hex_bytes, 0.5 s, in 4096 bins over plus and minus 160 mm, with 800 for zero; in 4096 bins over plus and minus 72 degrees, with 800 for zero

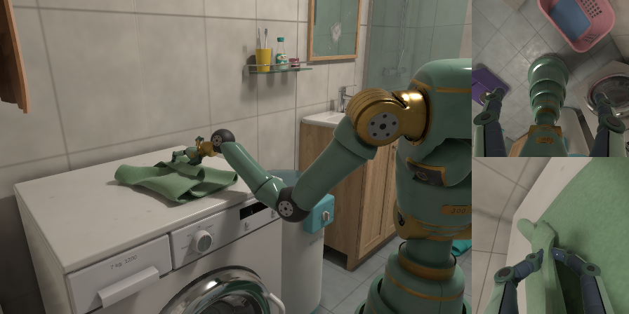R -189 299 902, -85 44 30, 53 74 41, 0, tips 0 -7 94, 0 4 94. L 415 182 324, 0 100 0, -100 0 7, 83, tips 0 50 96, 0 -49 97. Camera 1204, -1 30 95, 100 3 0

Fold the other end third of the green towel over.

800800800800800800FFF800800800800800800800800800800800800000800800800800800800
